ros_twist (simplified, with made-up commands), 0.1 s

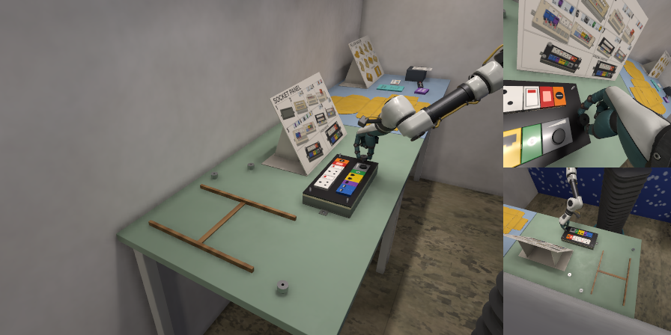R 248 -641 68, 0 0 -100, 25 -97 0, 1, tips 1 36 124, 29 57 125, 7 45 70, -10 41 63, -21 40 57. Base. Camera 667 354 599, -2 -87 -48, -100 5 -4

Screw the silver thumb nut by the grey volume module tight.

twist: {linear: {x: 0.000, y: 0.000, z: 0.000}, angular: {x: 0.00, y: 0.00, z: 0.00}}
gripper: {position: 0.000}
thumb: {thumb_x: 0.018, thumb_y: -0.008, thumb_z: 0.008}
index: {index_x: 0.000, index_y: 0.000, index_z: 0.000}
middle: {middle_x: 0.000, middle_y: 0.000, middle_z: 0.000}
ring: {ring_x: 0.000, ring_y: 0.000, ring_z: 0.000}
little: {little_x: 0.000, little_y: 0.000, little_z: 0.000}
cmd_vel: {linear: {x: 0.000, y: 0.000}, angular: {z: 0.00}}
